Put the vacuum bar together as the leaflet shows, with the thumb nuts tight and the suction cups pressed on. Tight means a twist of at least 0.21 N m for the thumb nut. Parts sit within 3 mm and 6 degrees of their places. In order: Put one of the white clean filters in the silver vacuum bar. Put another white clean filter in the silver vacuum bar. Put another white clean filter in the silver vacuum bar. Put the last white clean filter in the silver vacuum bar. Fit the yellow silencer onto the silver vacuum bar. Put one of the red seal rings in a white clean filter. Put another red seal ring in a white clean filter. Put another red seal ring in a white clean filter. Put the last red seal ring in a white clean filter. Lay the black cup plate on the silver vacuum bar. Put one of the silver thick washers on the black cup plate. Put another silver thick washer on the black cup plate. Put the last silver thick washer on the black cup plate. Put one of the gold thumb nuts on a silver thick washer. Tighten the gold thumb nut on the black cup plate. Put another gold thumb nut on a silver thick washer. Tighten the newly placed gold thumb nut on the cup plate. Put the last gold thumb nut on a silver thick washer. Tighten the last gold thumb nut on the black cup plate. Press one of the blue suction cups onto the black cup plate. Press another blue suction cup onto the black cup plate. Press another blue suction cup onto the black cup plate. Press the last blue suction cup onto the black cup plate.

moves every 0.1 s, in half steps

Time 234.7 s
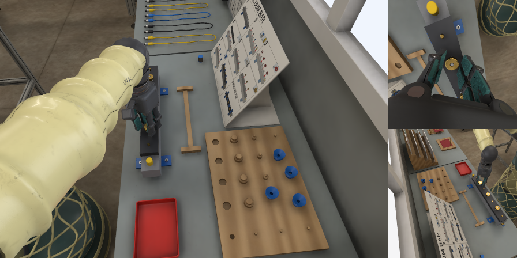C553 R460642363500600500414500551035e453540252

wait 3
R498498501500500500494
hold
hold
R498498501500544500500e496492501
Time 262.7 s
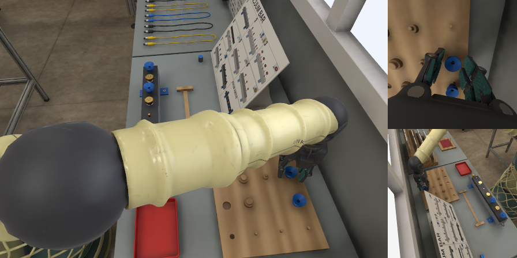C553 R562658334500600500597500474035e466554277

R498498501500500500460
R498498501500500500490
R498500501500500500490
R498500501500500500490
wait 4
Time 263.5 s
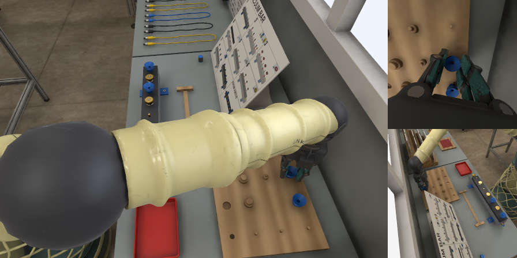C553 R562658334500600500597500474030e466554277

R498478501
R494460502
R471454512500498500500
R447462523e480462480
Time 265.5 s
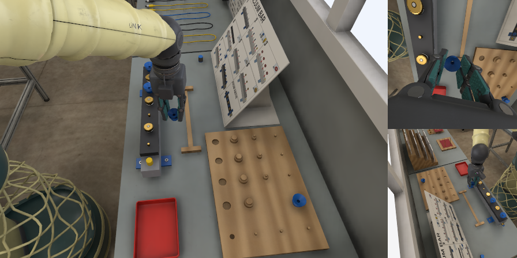C553 R477632369501600500599499489030e438511275

R403494541500494503500e477472530
R409502539e480476533
R433518528500498500500e491486532
R461530518e501498527
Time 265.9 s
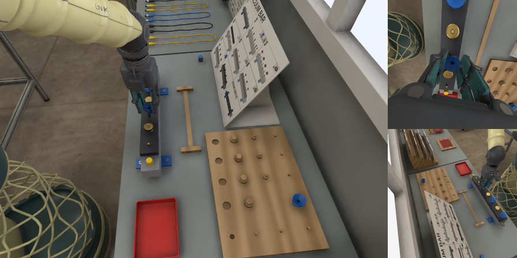C553 R460634376501600499600499492030e433505283

R483522508e505504514
R497506502501500502500e504502502
hold
hold
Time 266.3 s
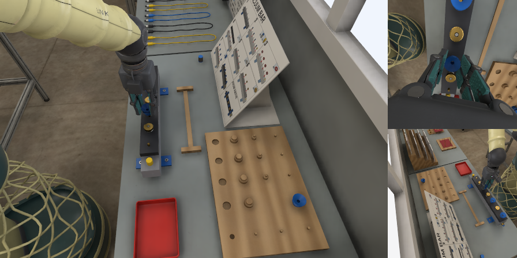C553 R459636377500600500600500492030e434505285

hold
hold
hold
R500502500
R500506500
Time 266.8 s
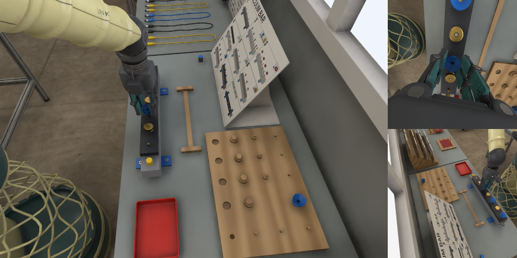C553 R459637377500600500600500492030e434505285

R500508500
R500510500
R498510501
R498512501
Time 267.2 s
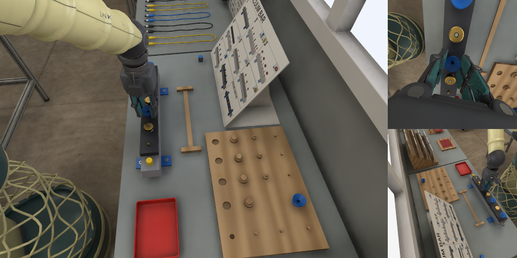C553 R459639377500600500600500492030e435506286

R500512500
R499510498
hold
hold
R499502498
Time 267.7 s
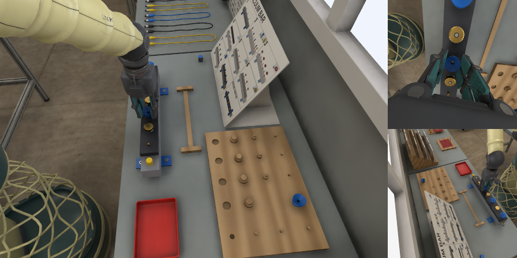C553 R459640377500600500600500492030e435506286

R499498498
hold
R497496500
hold
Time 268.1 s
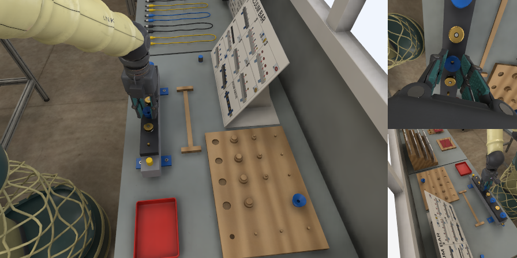C553 R459640377499600500600501491030e435507286

hold
R497496500499500498516
hold
hold
hold
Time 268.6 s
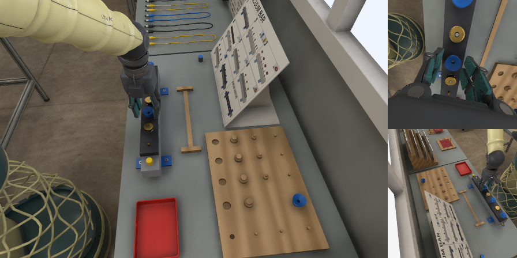C553 R459639377499600500600501491047e435506286

hold
hold
R500500500
hold
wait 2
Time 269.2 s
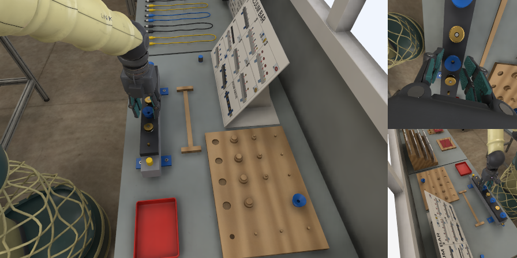C553 R459639377500600500600500491047e435506286

R500480500
R506462498
R526468485
R554486469500502500500e510516460
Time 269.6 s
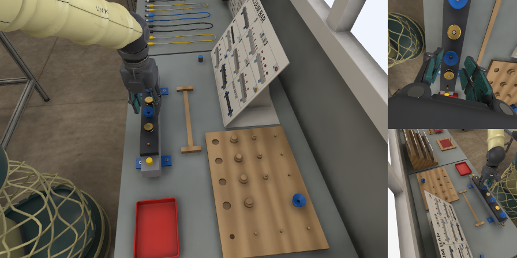C553 R461634375500600500600500491047e433505282

R580502456500504500500e520528454
R594508448500504500500e524532456
R594508446500504500500e524532459
R593508447499504498500e522532463
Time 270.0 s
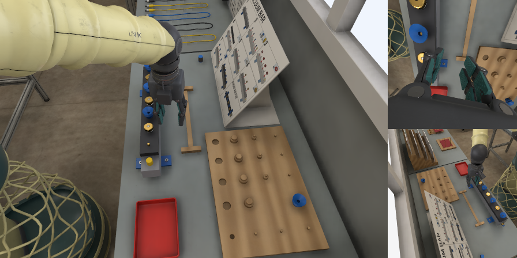C553 R481635364499600500599501488047e438512272

R592512445499504498500e522532466
R592514442499504498500e523532470
R593516441499506498500e521534471
R592516442e521536474
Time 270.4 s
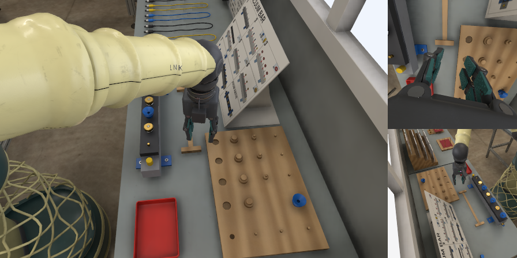C553 R501638352499600500599501485047e444520265

R592516442499504498500e521536479
R593512444500506497500e522534483
R592512445e522534486
R590510444499504498500e521536489
